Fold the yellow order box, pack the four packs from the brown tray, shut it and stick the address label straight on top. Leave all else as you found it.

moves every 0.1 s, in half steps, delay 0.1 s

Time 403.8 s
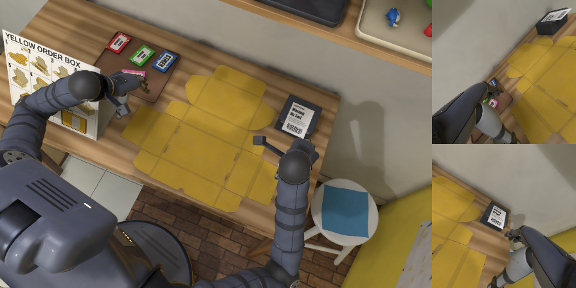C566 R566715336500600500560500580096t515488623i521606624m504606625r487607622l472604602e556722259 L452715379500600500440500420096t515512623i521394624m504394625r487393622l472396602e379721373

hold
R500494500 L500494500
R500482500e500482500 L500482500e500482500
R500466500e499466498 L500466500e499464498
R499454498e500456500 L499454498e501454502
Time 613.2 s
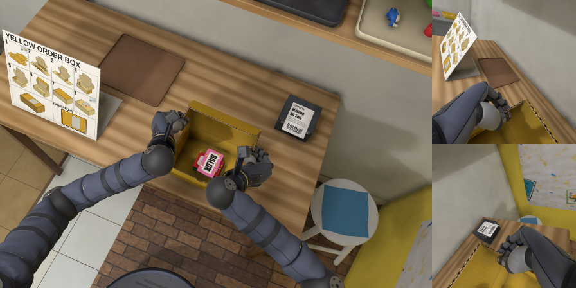C566 R539707339501556583596521485000t515539624i521553625m504554625r488553621l473550610e571695252 L490707362561558553575478437000t515462624i521448625m505447625r488448621l473450610e415717301

R479534479530506489500e476562470 L499524469529492485500
R480538475528500489500e482560460 L494528466529498485500
R482542476523498493500e485556457 L495532468525502486500
R484544480519496494500e483552457 L495536470521504487500
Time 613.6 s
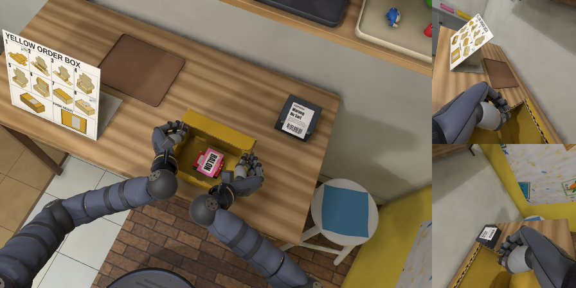C566 R536711334510537592597518482000t516539624i521553625m504554625r488554621l473550610e565706246 L489711357561540568579481441000t515462624i521448625m505447625r488447622l473450610e411723294

R484548482518496497500e480550456 L494540473517504488500
R487552485516496497500e479548450 L497546476516504489500e468524455
R490550486514496498500t502515495m501492497e473550445 L502546479514506492500e478528446
R494536493508496498500e480534460 L504532486
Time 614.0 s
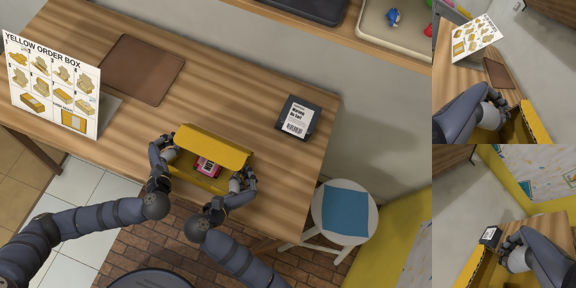C566 R533718329511523597598516485000t515539624i522553625m504555626r487555622l473550610e562717237 L486717351564523573577484438000t515462624i521448625m505446625r488447622l473450610e403728286

L507516494
Rl497501500
Lt504487496r500503498
Rt502511496i499496498m500494497r500498499
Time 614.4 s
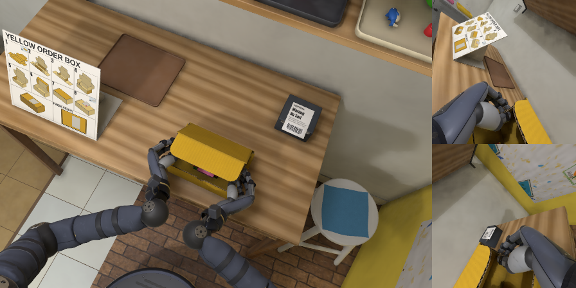C566 R533721328511518598598515486000t515539624i522553625m504555626r487555622l475549609e559721232 L486721350565519573576485437000t515462624i521447625m505446625r488447622l473450609e401730281

R499504504t501504499i500499499m500498499r500499500l498500500
R499500504t500499500i500501500m500501500r500501500l499501500e493510492
R500496500t500498500i500502500m500502500r500502500l500502500e490514488
R500492492t500499500i500501500m500501500r500501500l500501500e494512481 Lr500501500l498500500
R503482461499490496500t500498500i500501500m500501500r500502500l500502500e503516449
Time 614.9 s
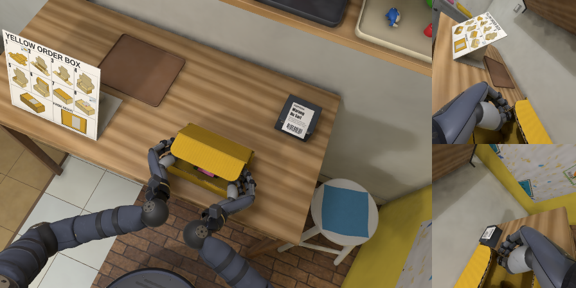C566 R533721328510519598598515487003t515537624i522555625m504557627r487556622l475550609e558723231 L486721350565519573576485437000t516462624i521447625m505446625r487448621l474450609e401731281

R508478435498482488500t500496500i500503500m500503499r500504500l500504500e517520409 L506506498498502501500l499500500
R521478439498470480500t500488500i500513500m500512499r501509499l499519501e541500394
R535478458498460471500t501498499i500504500m500504499r500503499l500508500e577460404 Lt502486495i500505498r501503499
R540480473497456468500t502494498i500509500m500508499r500509500l499513500e601424419 Li500503499
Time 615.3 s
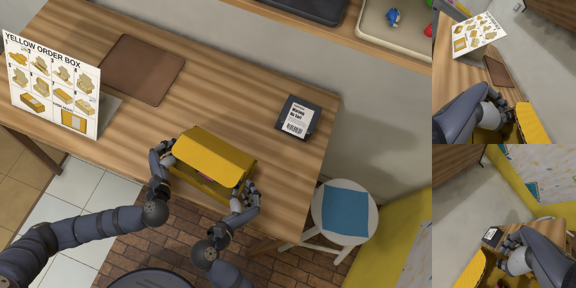C566 R534717317498521598600507500018t514528625i522560625m504561626r487561622l475557609e562725214 L487721349566519573575484436000t516463625i521450624m505447625r487446622l473451609e401731281

R542478481497454468500t501504498i500503500m500502499r500504500l498506500e603400431 Li500501500m500502499
R532476488493454469500t500495500i499509501m500508500r500509500l498511500e590392444
R522474496489454470500t500498500i499505500m500504500r500504500e573394459 Li500503499
R509462508482456474500t500495500i500507500m500507500r500507500l500508500e558400485
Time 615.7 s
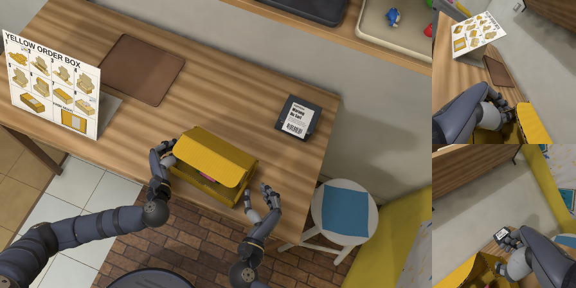C566 R541712312471528592593484534029t515524624i521568625m504569625r488569622l473570609e583706199 L487721349566519573575484436000t517463625i521450625m505447625r488447622l472451609e401731281

R496450520476458476500t500497500i500503500m500503500r500503500l500504500e547408509
R485444532471462480500t500493500i500506500m500506500r500507500l500506500 Lt501485495
R478444538467468481500t500498500i500502500m500501500r500502500l500501500
R473442542465470481500t500493500i500507500m500506500r500506500l500506500 Lr500504498
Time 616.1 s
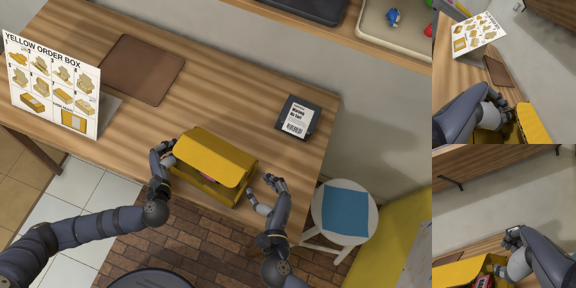C566 R540703315452549572573477564041t515519624i521575625m504575625r487575622l473578609e593686200 L487721349566519573575484436000t517463625i521450625m505447625r488447622l473451609e401731281

R467444541465468481500i500505500m500505500 Li499502499
R454454543463470480500t500495500i500505500m500505500r500505500l500505500
R436474551460476479500
R419494558459480475500m500501500e458456646
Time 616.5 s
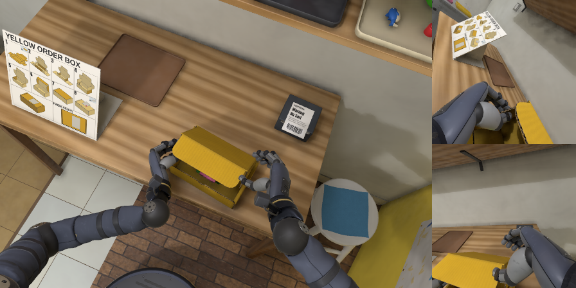C566 R533692323447572544553488584053t515513624i521581625m504581625r487581622l473584609e595674219 L487721349566519573575485436000t516463625i521450625m505447625r487447622l473451609e401731281

R411508558459482475500
R412514556459486475500
R413518551461488474500
R425524543470490478500
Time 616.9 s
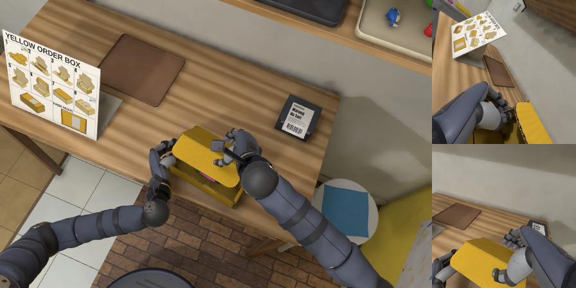C566 R515693335458590511541508591055t515512624i521582625m504582625r487583622l473585609e582665251 L487721349566519573575484436000t516463624i521449625m505447625r487447622l473451609e401731281

R447540531483494484500 Lt500485495
R469546514499500490500
R487542500516504489500
R496526493520506492500e507506494
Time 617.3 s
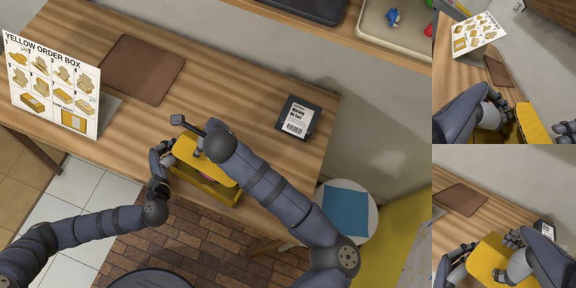C566 R502701341470595496538516591055t515512624i521582625m504582625r487583622l473585609e568663266 L487721349566519573575484436000t516463625i521449625m505447625r487447622l473451609e401731281

R496512495511504497500e507504494
Re503502497
Rt500500501
R501502502 Ll498500500
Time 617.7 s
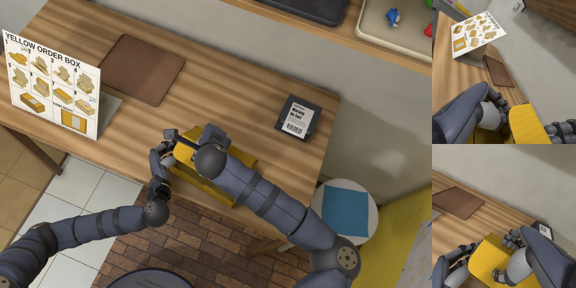C566 R502705340474596506541506591055t515512624i521582625m504582625r487583622l473585609e569664265 L487721349566520573575485436000t516463625i521449625m505447625r487446622l474451609e401730281

hold
hold
L499498502t500489496i500501499m500502499r501503499e502506493
L498496501499500498500t500497499i500501500m500501500r500501500l499500500e505510488
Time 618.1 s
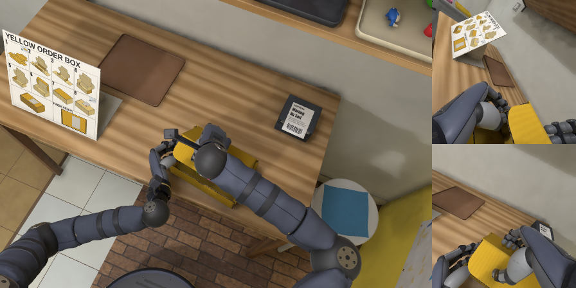C566 R502705340474596506541506591055t515511625i521582625m504582625r487583622l473585609e569664265 L487721349566520573575485436000t516463625i521449625m505447625r487446622l474451609e401730281

L500494500t500501500i500499500m500499500r500499500l500499500e503506491
Lt500502500i500498500m500498500r500498500l500498500
Rt500500499 Lt500503500i500496500m500496500r500496500l501496500
Lt501504500i500494500m500495500r500495500l500495500
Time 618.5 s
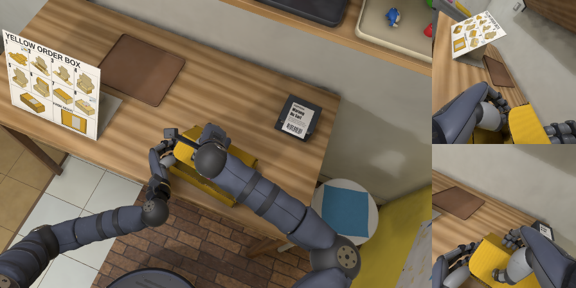C566 R502705341474596505541506591055t515511625i521582625m504582625r487583622l473585609e568664265 L487721349566520573575484436003t515465625i521448625m504446625r487445622l474450609e402732279

Lt500509500i500486501m500488500r500492499l499482500
Lt500507500r500491499l499485500
Lr500492500l499489500
Ll500495500
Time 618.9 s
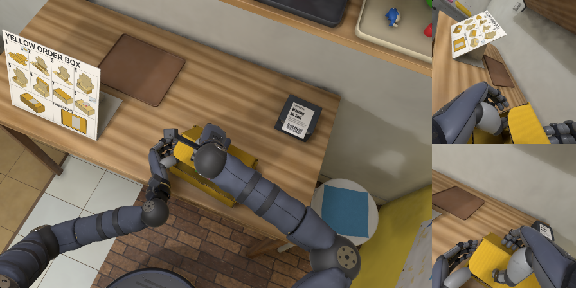C566 R502705341474596505541506591056t515511624i521582625m504582625r487583622l473585609e568665265 L487720349566519573575484436022t515473625i521436625m504435625r487436621l473435609e402732279

hold
Li500499500
Rt500500501
L496500495
L477494471
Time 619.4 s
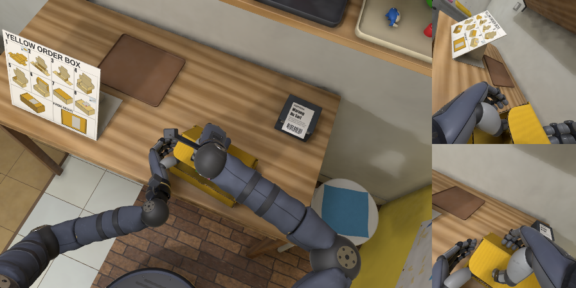C566 R502705341474596506541506591055t515511624i521582625m504582625r487583622l473585609e568665265 L487720349566519573575484436026t515474625i521433626m504433625r487432622l473430609e402732279

L458486452501504502500t500501500i500499500m500498500r501499500l500499500
L455486461507520510500e417484494
L460492485514536519500t500502500i500498500m500497500r500498500l500498500e388460517
L468496503517544522500e381440529
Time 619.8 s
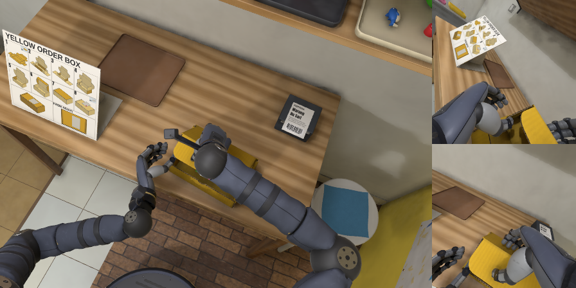C566 R502705340474596506541506591055t515511625i521582625m504582625r487583622l473585609e568665265 L479718341572521566569490428028t515475625i521432626m504431625r488431622l473429609e391731277

L472496512517546522500t500503500i500497500m500498500r500497500l499497500e388426532
Rt500500499 L474496516517548522500e396416529
L475496516518548524500t500503500i500497500m500498500r500497500l500497500e408410528
L478496517518546526500m500498500l500498500e426410526
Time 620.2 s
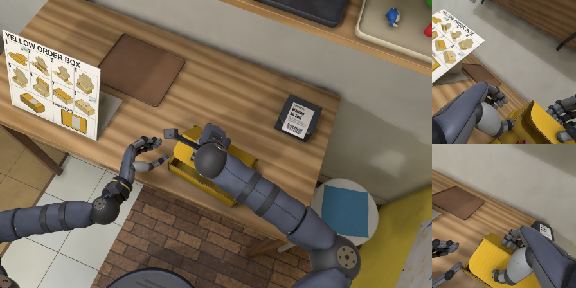C566 R502705340474596505541506591056t515511624i521582625m504582625r487583622l473585609e569665265 L474718343587527541539511409034t515478625i521429626m504429625r488428622l472426609e367716283

Rt500501500 L483498520516546526500t500503500i500497500m500497500r500497500l500497500
L496502520510544533500t500503500m500497500
L508502519503538539500t500503500i500497500m500497500r500498500l500497500
L518504520499530544500t500503500i500497500m500497500r500497500l500497500e508428560
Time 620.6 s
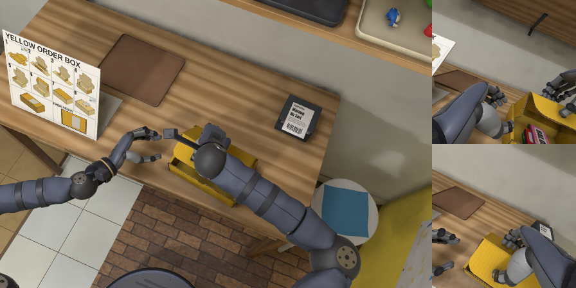C566 R502705340474596506541506591056t515511624i521582625m504582625r487583622l473585609e569664265 L471718346588545514503525403040t515481625i521426626m504425625r488425622l472423609e355697290

L526506517497524547500r500498500e527444561
L532508515496522549500t500504500i500497500m500497500r500496500l500497500e540444565
L533510513495522552500t500503500r500498500
Rt500502500 L533508513495524552500t500504500i500496500m500496500r500496500l500496500
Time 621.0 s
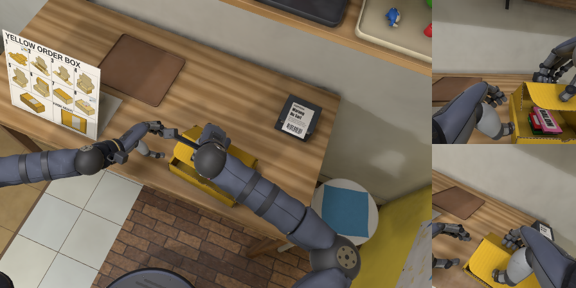C566 R502705340474596506541506591056t515511624i521582625m504582625r487583622l473585609e568664265 L477721349568573498477519405047t515484625i521422626m504422625r487422622l473419609e360683303

L534510515495524552500i500498500m500498500r500498500l500498500
L536520510495520545500t500503500i500497500m500497500r500497500l500497500
L538532501496516537500r500498500
L528536496498508521500
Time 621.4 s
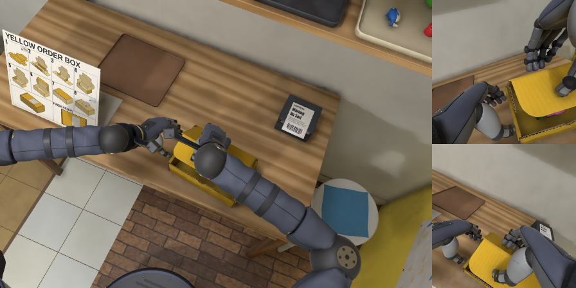C566 R502705340474596505541506591056t515511624i521582625m504582625r487583622l473585609e568664265 L483726351537592486457503410054t515488625i521419626m504419625r487418622l473416609e375673316

L515534495
Rt500502501 L505522494
Li501499500
L503520497
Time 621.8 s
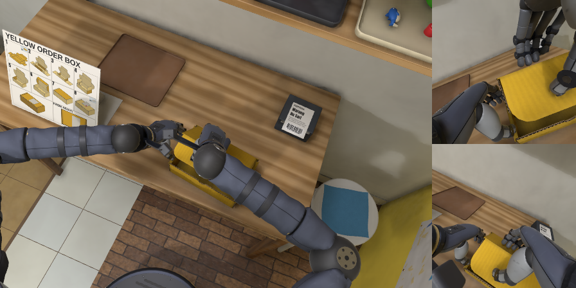C566 R501705340474596506541505591054t515512625i521582625m504582625r487583622l473585609e568664265 L486729350531594485455500411055t515488624i521418626m504418625r487418622l473415609e381673319

Rt501500500
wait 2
R503502503t500500499 Lt499501500
R504502505t500499499
hold
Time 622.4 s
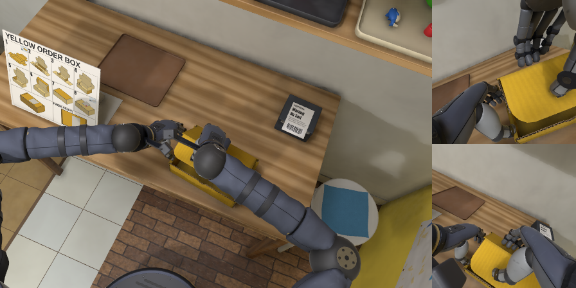C566 R502705340474596506541506591055t515512625i521582625m504582625r487583622l473585609e569665265 L486729350530594484455499411055t515488624i521418626m504418625r487418622l473415609e382673319

Li501499499
hold
hold
R510514499511510495500
R516526497518522490500t499501501 L501518496502496499500i500500501
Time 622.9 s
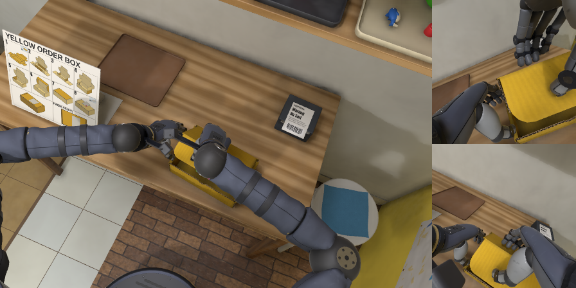C566 R502705341474596506541506591056t516511624i521582625m504582625r487583622l473585609e568665265 L486729350530594484455499411056t515489624i521418625m504418625r487418622l473415609e382673319

R513532496518520490500
R510534497514512492500 L501516496502496499500
R506538500512508492500 Lt499502501
R505538503511506495500t497502500
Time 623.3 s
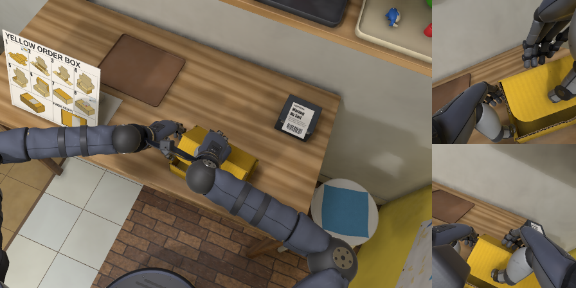C566 R504710340482596520552492585057t517510625i521582625m504582625r487583622l473585609e568668265 L485729350530594485457499410055t515488624i521417625m504418625r487418622l473415609e382673319

R504538499512504492500t496503500
R502536493517504488500
R497536489523508485500t496505499e489520505
R493534485528510483500t497502499i500499500r500498500l500498500 Lt499504500
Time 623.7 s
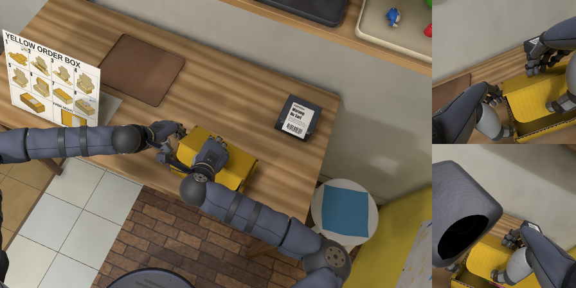C566 R504717339489594531554480581058t517509625i521582625m504582625r487583622l473585609e567674265 L485729350530594485457499410054t515487625i521417626m504418625r487418622l473415609e382673319

R493534483530508483500t499507500i500496500m500498500r500499500l500494500
R493534483526508484500
R497522489516506491500t500508500i500496500m500497500l500495500 L501518498t499504500
Ri500497500m500496500r500499500
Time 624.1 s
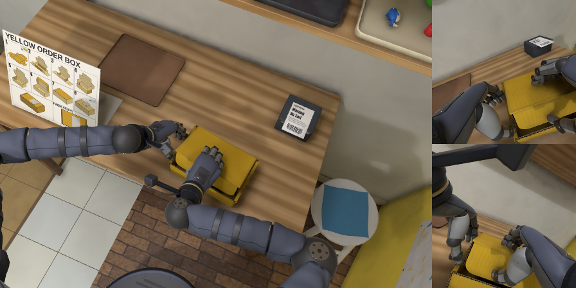C566 R503723336503587550555457571055t516510625i521579625m504582625r487583622l473580609e563680266 L486729350530594485457499410055t515488624i521417626m504418625r487418622l473415609e382673319

R502504501t499505500r500499500
Rt499503500i500500499l500501500 Lt499504501
R502504501498500499500t499502500i500501500m500497500r500499500
R498504492496500495500t500501500m500499500r500499500l500501500
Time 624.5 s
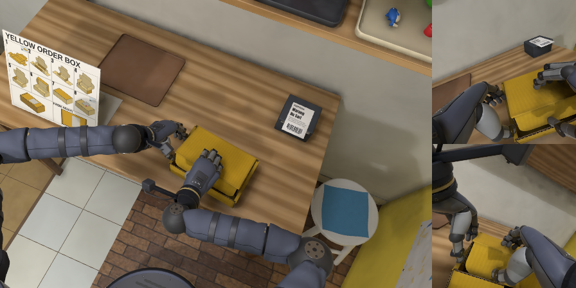C566 R503724336504585552555455570054t516510625i521577625m504582626r488584622l473578609e562681267 L486729350530594485457499410056t515488624i521417626m504418625r487418622l473415609e382673319

R491506484495502491500t500499500m500501500r500501500
R487508479495502491500t500498500i500502500m500503500r500503500l500502500
R485510477493500492500t500496500i500503500m500503500r500504500l500504500e483498512 Lt499504500
R485518477489498491500t500494500i500507500m500505500r500506500l500508500
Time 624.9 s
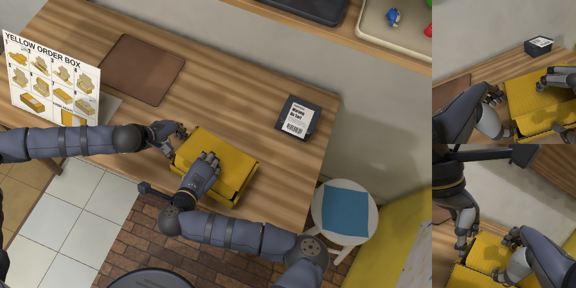C566 R501724333509586550554453570059t516509625i521581625m504586626r487586622l473580609e560681268 L486729350530594485457499410056t515489625i521417626m504418625r487418622l473415609e382673319

R487526479484498490500t499493500i500512500m500508499r500510500l500511498 Lt499504499
R488532481486498489500i500510500l500509498 Lt499503499
R491534484490500488500i500507500m500502499r500503500
R493536490493500492500r500499500l499503499
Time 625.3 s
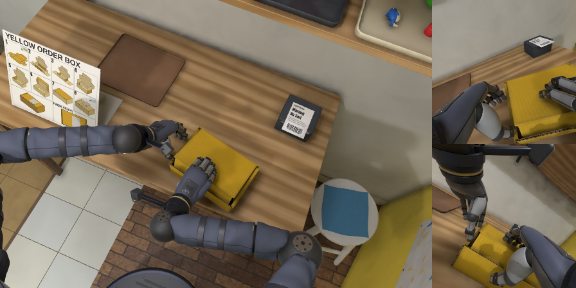C566 R499729328515589543549455575078t516502625i521595625m504597625r487596622l473591608e556682270 L486729350530594485457499410056t516489624i521417626m504418625r487418622l473415609e382673319

R494536493494500495500i500499500m499497500r500496500
R497528497m499495500
R498516499498500499500i500496500m500494500 Lt498503501
R499510498i500496500m500493500l500499500e497498503
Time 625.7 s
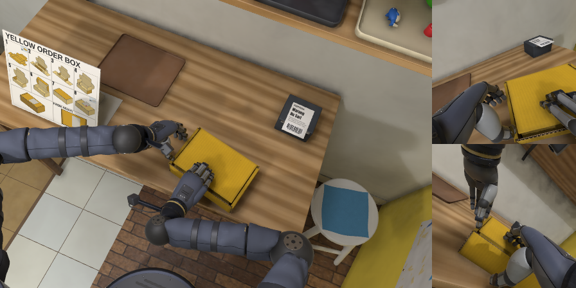C566 R498736326520590540547456576081t515501625i521597625m504598625r487594622l472594607e553686270 L486730350530594485457499410056t516489624i521417626m504418625r487418622l473415609e382673319

R500510500i500496500m500493501
Rm500493501l500501500 Lt497503500
Ri500497500m500492501l500501500
Ri500497500m500491500
